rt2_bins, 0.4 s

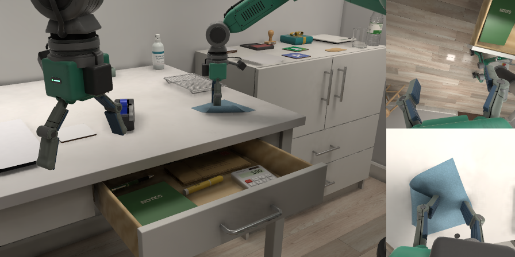R 630 -222 130, 0 2 -100, 57 -82 -2, 47. L 443 497 288, 0 0 -100, 0 -100 0, 116. Base. Camera 37 858 524, 50 -79 -37, -85 -53 0

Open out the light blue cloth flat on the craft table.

0 123 135 128 129 129 128 121 128 128 128 128 128 128 0 128 128 128
